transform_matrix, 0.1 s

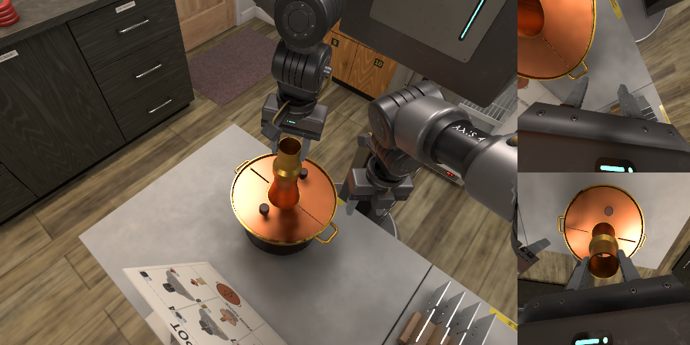R 408 -43 310, 0 0 -100, 50 -87 0, 48. L 335 127 211, 0 0 -100, -75 66 0, 54. Base. Camera 732 226 809, -39 -44 -81, -75 66 1
right matrix: 0.866 0.501 0.002 0.408 0.501 -0.866 -0.002 -0.043 0.001 0.003 -1.000 0.310; gripper: 0.048
left matrix: -0.662 -0.749 -0.002 0.335 -0.749 0.662 -0.001 0.127 0.002 0.001 -1.000 0.211; gripper: 0.054
base: 0.000 0.000 0.000

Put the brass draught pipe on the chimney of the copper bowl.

right matrix: 0.865 0.501 0.003 0.407 0.501 -0.865 -0.002 -0.042 0.002 0.003 -1.000 0.291; gripper: 0.036
left matrix: -0.662 -0.749 -0.003 0.335 -0.749 0.662 -0.001 0.127 0.002 0.001 -1.000 0.211
